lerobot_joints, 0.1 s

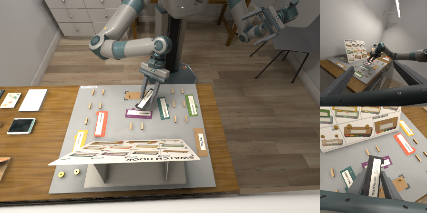R joints 43 57 -38 122 -140 114 91, 568 -468 88, 32 -42 -85, -79 -61 0, 47. L joints 28 26 -1 122 -75 76 -8, 512 99 284, 9 -99 -7, -91 -11 39, 128. Torso joints 655. Base. Camera 981 -592 722, -47 22 -86, 39 92 2
{"right_j1.pos": 42.6, "right_j2.pos": 57.2, "right_j3.pos": -38.3, "right_j4.pos": 122.5, "right_j5.pos": -140.1, "right_j6.pos": 114.1, "right_j7.pos": 90.6, "right_grip.pos": 37, "left_j1.pos": 28.1, "left_j2.pos": 26.1, "left_j3.pos": -1.1, "left_j4.pos": 121.8, "left_j5.pos": -74.6, "left_j6.pos": 76.4, "left_j7.pos": -8.4, "left_grip.pos": 100, "t1.pos": 654.6, "forward.pos": 0.0, "left.pos": 0.0, "turn_left.pos": 0.0}

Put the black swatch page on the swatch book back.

{"right_j1.pos": 54.8, "right_j2.pos": 60.8, "right_j3.pos": -54.6, "right_j4.pos": 121.5, "right_j5.pos": -133.1, "right_j6.pos": 115.4, "right_j7.pos": 108.9, "right_grip.pos": 32, "left_j1.pos": 28.1, "left_j2.pos": 26.1, "left_j3.pos": -1.1, "left_j4.pos": 121.8, "left_j5.pos": -74.6, "left_j6.pos": 76.4, "left_j7.pos": -8.4, "left_grip.pos": 100, "t1.pos": 655.0, "forward.pos": 0.0, "left.pos": 0.0, "turn_left.pos": 0.0}
